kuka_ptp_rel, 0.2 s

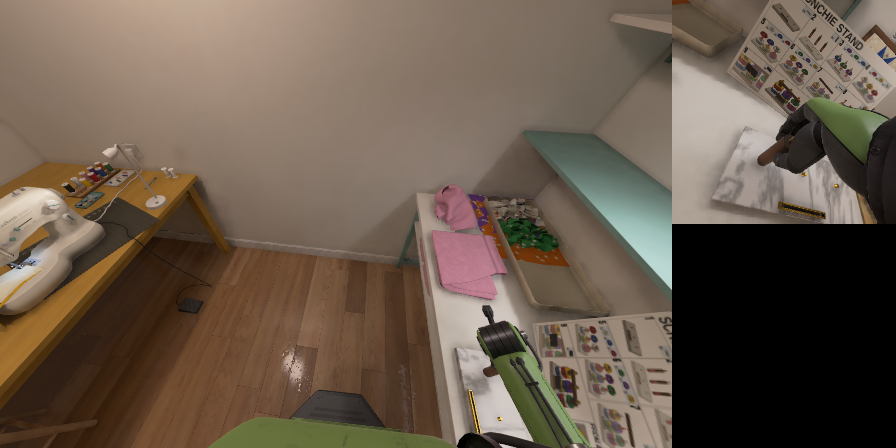R joints -18 36 110 -102 111, 284 -431 866, 0 1 -100, -21 -98 -1, 17, tips 15 32 124, 24 64 125, 6 63 125, -10 43 56. Torso joints 824. Base. Head 5 48. Camera 129 6 1578, 67 6 -74, 9 -100 0

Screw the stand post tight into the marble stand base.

PTP_REL {A1 2.93, A2 -1.43, A3 -2.40, A4 -4.26, A5 3.90}
GRIP(1.5)
